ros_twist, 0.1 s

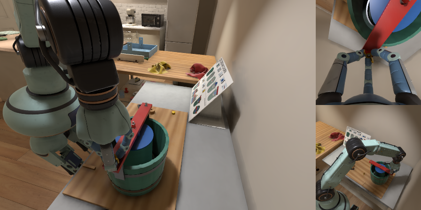R 395 -392 1017, 0 0 -100, 98 -19 0, 12, tips 0 -13 146, 14 8 146, -11 6 146. Base. Camera 496 -586 1295, -3 83 -56, 100 6 4

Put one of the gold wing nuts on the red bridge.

twist: {linear: {x: -0.010, y: 0.000, z: -0.001}, angular: {x: -0.02, y: 0.00, z: -2.10}}
gripper: {position: 0.000}
thumb: {thumb_x: 0.000, thumb_y: 0.000, thumb_z: 0.000}
index: {index_x: 0.000, index_y: 0.000, index_z: 0.000}
middle: {middle_x: 0.000, middle_y: 0.000, middle_z: 0.000}
cmd_vel: {linear: {x: 0.000, y: 0.000}, angular: {z: 0.00}}
